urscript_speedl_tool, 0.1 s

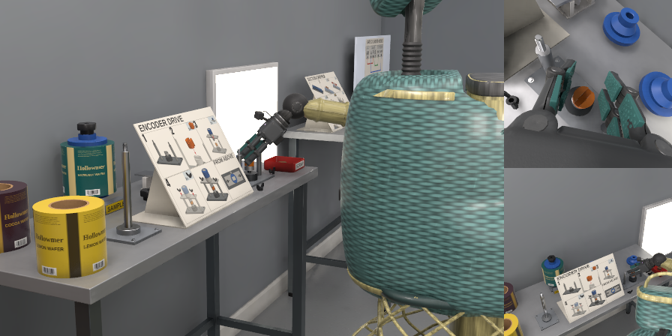R -21 427 2227, -71 70 -6, -8 0 100, 46. Camera 519, 0 21 98, 100 0 0

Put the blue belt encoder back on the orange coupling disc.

speedl(in_tool([0.017, -0.005, -0.086, 0.01, -0.05, 0.01]), a=5)
rq_move(149)
